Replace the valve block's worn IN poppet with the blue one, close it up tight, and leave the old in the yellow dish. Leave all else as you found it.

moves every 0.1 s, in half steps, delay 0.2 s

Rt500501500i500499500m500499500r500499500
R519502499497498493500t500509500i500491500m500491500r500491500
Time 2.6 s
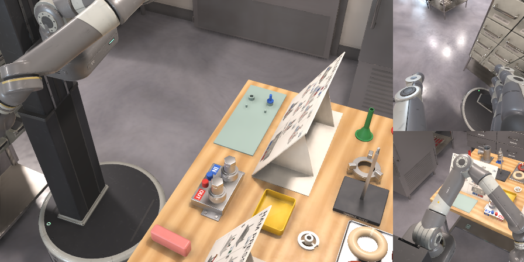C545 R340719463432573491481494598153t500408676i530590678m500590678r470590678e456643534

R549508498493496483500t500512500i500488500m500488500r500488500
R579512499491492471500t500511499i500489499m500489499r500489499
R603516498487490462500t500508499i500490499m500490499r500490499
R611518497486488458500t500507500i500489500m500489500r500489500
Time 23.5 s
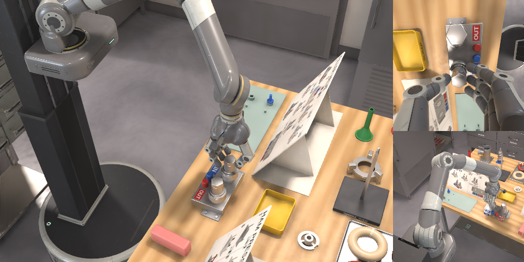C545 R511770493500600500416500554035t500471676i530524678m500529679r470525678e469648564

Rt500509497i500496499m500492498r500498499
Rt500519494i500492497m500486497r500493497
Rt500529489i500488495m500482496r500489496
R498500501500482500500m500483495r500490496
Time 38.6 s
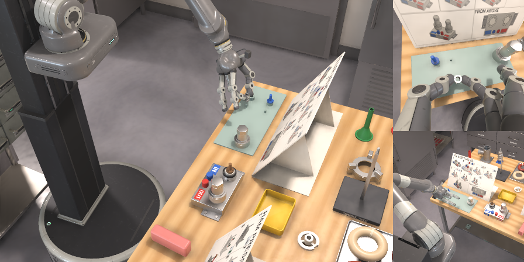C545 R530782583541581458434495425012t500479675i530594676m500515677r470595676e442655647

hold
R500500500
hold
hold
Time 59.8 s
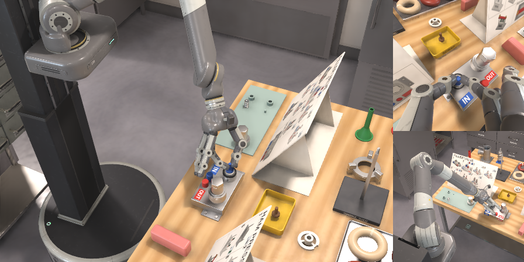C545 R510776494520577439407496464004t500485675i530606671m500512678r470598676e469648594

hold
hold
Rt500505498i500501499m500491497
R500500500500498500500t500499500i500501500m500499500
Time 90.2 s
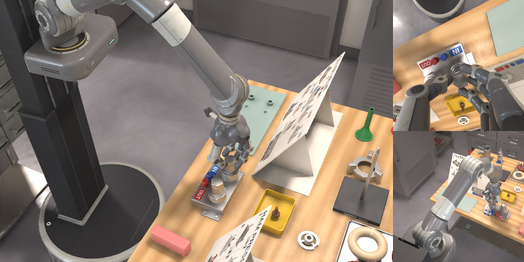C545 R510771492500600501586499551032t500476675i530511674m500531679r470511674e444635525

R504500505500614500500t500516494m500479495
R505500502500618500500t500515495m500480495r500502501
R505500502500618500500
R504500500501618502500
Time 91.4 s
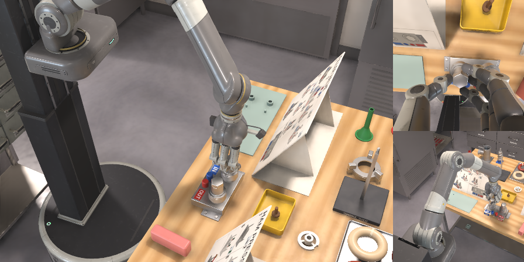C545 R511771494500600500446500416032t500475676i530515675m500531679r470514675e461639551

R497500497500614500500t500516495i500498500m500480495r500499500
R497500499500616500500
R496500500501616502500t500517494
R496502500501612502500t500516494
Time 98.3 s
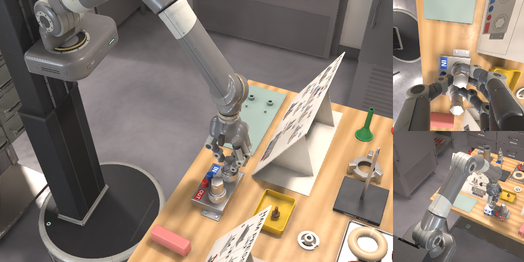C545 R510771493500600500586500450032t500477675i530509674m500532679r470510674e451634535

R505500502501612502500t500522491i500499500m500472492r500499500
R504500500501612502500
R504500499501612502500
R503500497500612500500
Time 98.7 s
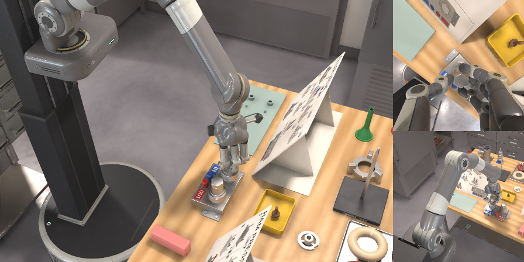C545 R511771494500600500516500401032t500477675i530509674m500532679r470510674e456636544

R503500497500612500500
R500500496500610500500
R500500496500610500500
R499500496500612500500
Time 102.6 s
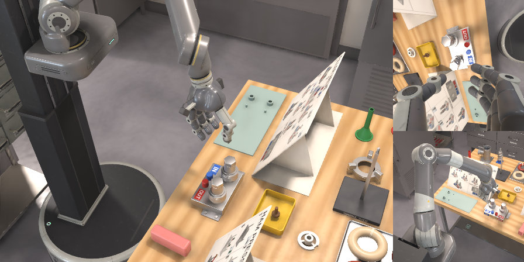C545 R500746499522596486430526567054t500460676i530536678m500538678r470536678e454623582

R497496503496494500500
hold
hold
hold
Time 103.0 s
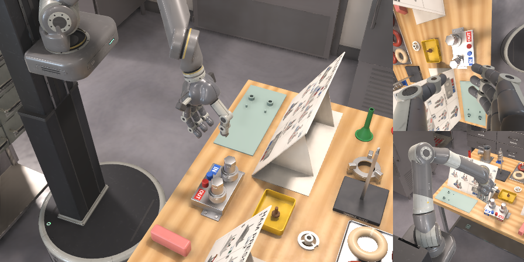C545 R499744500526595482425531558054t500460676i530537678m500537678r470536678e448617583

hold
hold
hold
hold
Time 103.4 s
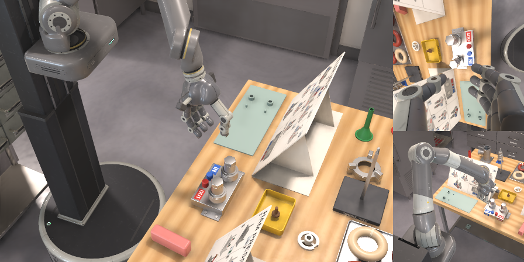C545 R499744500525595482425531558054t500460676i530537678m500537678r470536678e448617583

hold
hold
hold
hold
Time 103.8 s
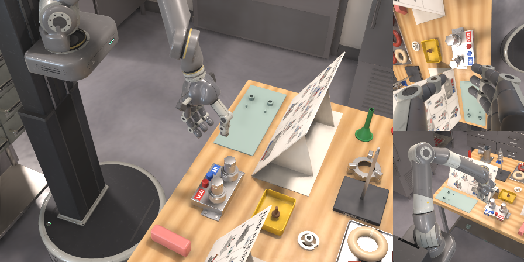C545 R499744500525595482425531558054t500460676i530537678m500537678r470536678e448617583

done
